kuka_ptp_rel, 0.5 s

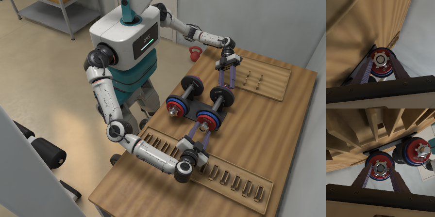R joints 55 34 -40 46 127 -98 117, 538 -173 86, -14 96 -23, -87 -1 50, 55. L joints 25 43 -21 101 -83 57 -99, 533 124 87, 38 -85 -37, 70 0 71, 55. Torso joints 331. Base. Camera 737 -811 988, -35 55 -76, 86 52 -1

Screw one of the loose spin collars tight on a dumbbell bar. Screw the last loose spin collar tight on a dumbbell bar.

R: PTP_REL {A1 -0.19, A2 0.20, A3 0.10, A4 0.71, A5 -0.06, A6 0.32, A7 -0.41}
R: GRIP(70.4)
L: PTP_REL {A1 0.40, A2 0.13, A3 -0.24, A4 -0.07, A5 0.03, A6 0.40, A7 1.07}
L: GRIP(70.4)
